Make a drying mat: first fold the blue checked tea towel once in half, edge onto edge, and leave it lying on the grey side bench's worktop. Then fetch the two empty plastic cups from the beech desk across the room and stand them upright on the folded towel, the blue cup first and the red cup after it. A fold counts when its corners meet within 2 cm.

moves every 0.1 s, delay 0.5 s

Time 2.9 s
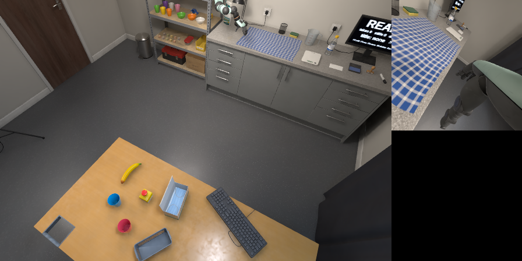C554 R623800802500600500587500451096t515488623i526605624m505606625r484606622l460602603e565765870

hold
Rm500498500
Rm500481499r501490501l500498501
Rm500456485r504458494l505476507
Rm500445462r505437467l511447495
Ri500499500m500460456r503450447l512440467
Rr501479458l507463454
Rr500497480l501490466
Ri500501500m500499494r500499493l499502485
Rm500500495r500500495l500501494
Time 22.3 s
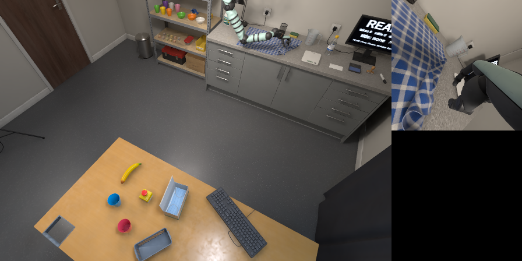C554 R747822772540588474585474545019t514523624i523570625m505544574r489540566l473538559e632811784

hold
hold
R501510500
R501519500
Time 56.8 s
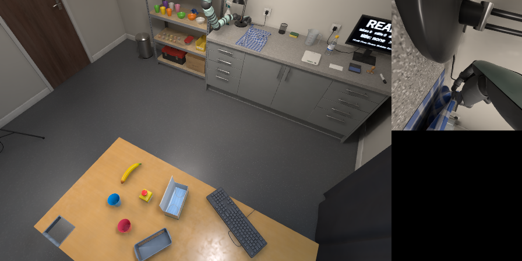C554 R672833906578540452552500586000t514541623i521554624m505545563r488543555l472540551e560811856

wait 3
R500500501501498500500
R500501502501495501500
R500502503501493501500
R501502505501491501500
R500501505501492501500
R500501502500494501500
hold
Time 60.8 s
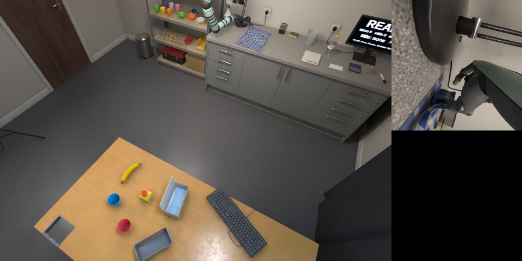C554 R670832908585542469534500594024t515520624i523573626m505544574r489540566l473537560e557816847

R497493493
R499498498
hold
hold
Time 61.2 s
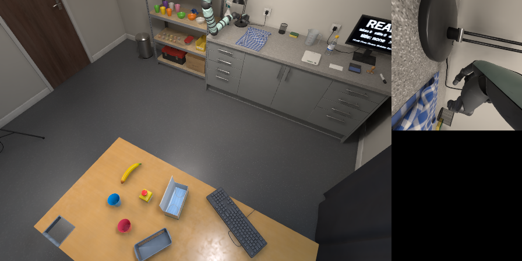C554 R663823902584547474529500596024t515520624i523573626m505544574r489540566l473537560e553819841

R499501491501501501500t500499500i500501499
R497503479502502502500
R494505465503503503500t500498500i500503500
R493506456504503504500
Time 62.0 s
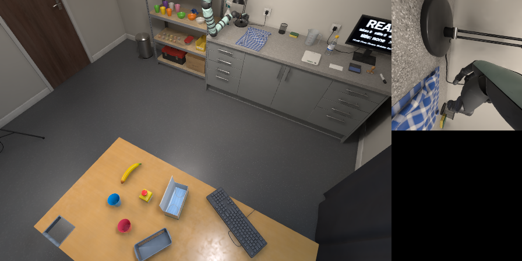C554 R660820894582551474531499595024t515519624i523573625m505544574r489540566l473537560e551821837

R493506449505504505500t500496500i500504500
R493507450504504505500t500499500i500501500
R492507451504504504500t500496500i500504500
R492507452504503504500t500499500i500501500
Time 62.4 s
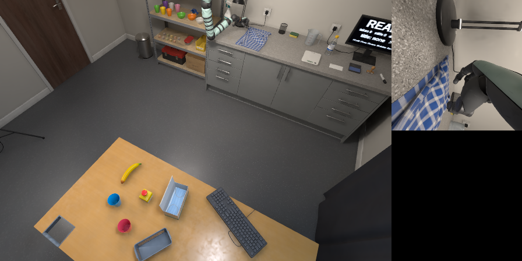C554 R656823873577558473536496593029t515516624i523576625m505544574r489540566l473537560e543825825

R491512456504503504500t500496500i500504500
R492518464503502504500
R492523478501501503500
R494523489
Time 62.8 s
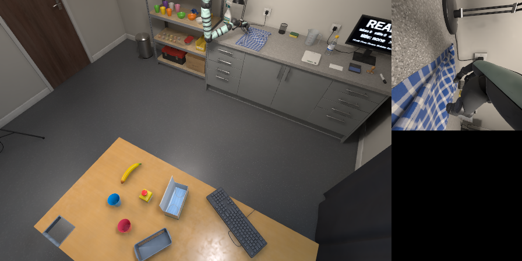C554 R653826850571565472542492590034t515513624i523580625m505544574r489540566l473537560e536826817

R488517500
R482508506
R479503509500500500500
R478501510
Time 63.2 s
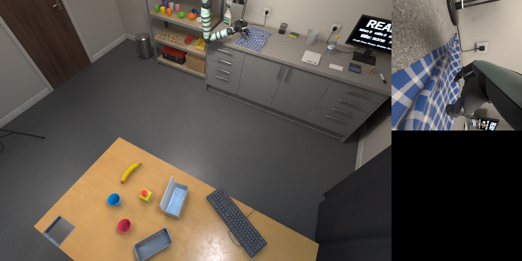C554 R649832831566570473546490588038t515510624i524583625m505544574r489540566l473537560e534827814

R478500509
R478500509
R478500510
R478500510
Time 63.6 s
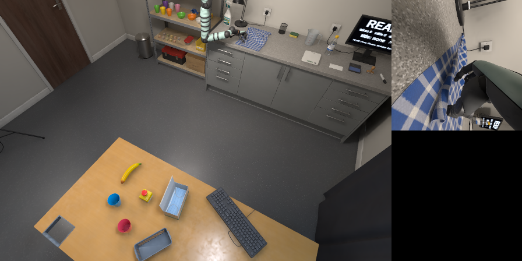C554 R644839829565571473547490588040t515509624i524584625m505544574r489540566l473537560e526827815

R478500509
R478500509
R479500510
R479500510
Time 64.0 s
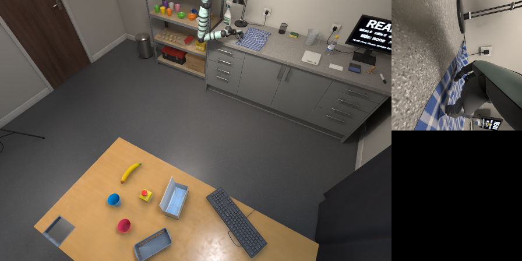C554 R634839833565571473547490588040t515509624i524584625m505544574r489540566l473537560e515826816

R480500509
R482500507
R489500504
hold
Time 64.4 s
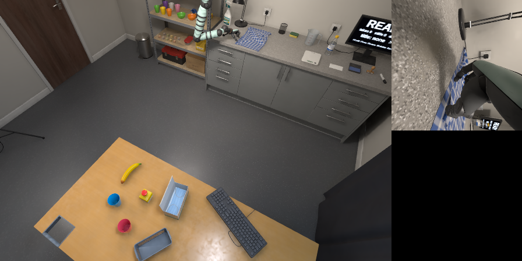C554 R624839837565571473547490588040t515509624i524584625m505544574r489540566l473537560e503824815

R500500500
hold
Rt500502500i500499500
R503495498501503501500
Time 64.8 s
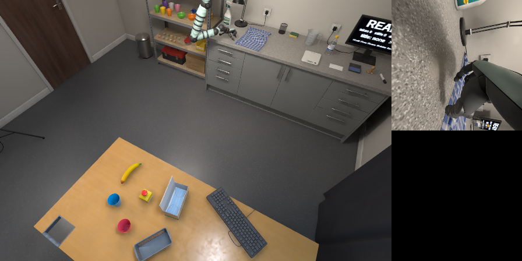C554 R615839841565571473547490588040t515509624i524584625m505544574r489540566l473537560e494821808

R507489495502505501500t501507500i500494500m500500499l500500499
R516487489503506501500t500500501i500499500m500500501l500501500
R524489483503506502500t500502500i500497500m500500501
R528491480503505502500t500504500i500495500l500500501
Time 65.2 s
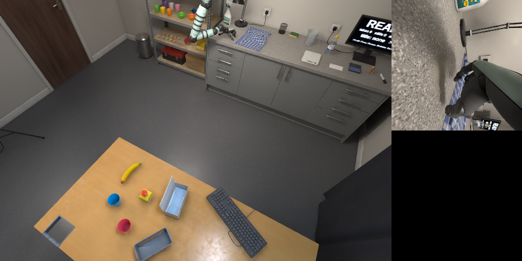C554 R614839841565571473547490588040t515509624i524584625m505544574r489540566l473537560e493820807

R530495479503503502500t500508500i499491500
R530500479503502502500t500510500i499490500
R532501477503502502500t500510500i499489500
R535501475504502502500t500510500i499490500
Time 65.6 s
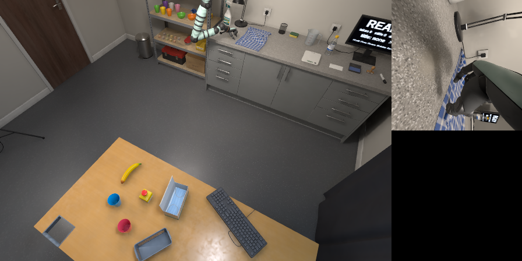C554 R619835838562573471553488584035t515512625i524581625m505544574r489540566l473538559e497822809

R533505477504502502500t500509500i500495500
R524514485t500504500i500496500
R507518495501500501500m500500499
R492513503t500507498i499491498m500500498r500500499l500500498
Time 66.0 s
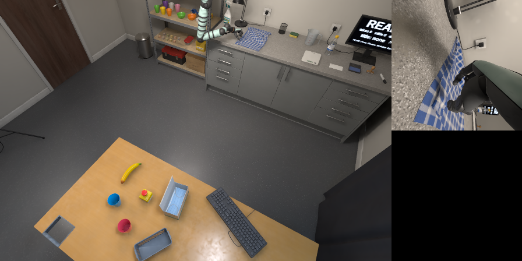C554 R632833829558576471558486580021t515521624i523571626m505544575r489540566l473538560e514826817

R482506508t500501500i500499500m500500499r500500501l500500499
R477502512
R475500513t500498501m500500501r500500501l500500501
R475500512
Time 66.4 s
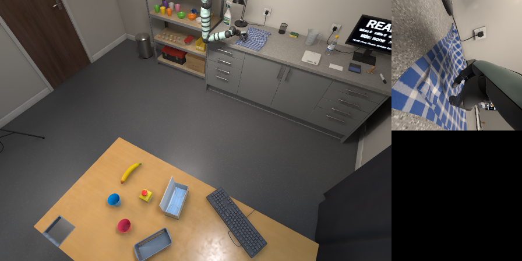C554 R644838820556579473560484578008t515530625i522563626m505544575r489540566l473538560e531827814

R476500512
R476500512
R476500512500500499500
R475501512499500498500
